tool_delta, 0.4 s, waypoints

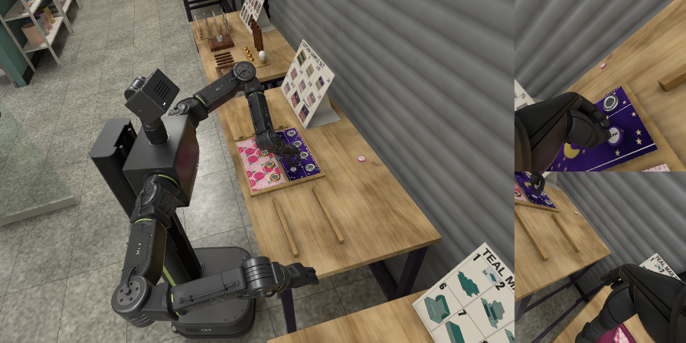R -11 867 440, 0 100 0, 85 0 53, 81, tips 13 -10 103, 18 89 104, 3 89 105, -11 90 102, -24 88 86. L 24 1020 1066, 2 100 1, -89 2 -45, 3, tips 13 -31 104, 20 -47 106, 6 -47 105, -8 -34 56, -18 -33 50. Base. Camera 1065, -9 70 71, 99 13 0

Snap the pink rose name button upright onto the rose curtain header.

R501498499501500500500 L500502499500499500501t500501501i500500499m500500500r499500500l501500500 B515503500
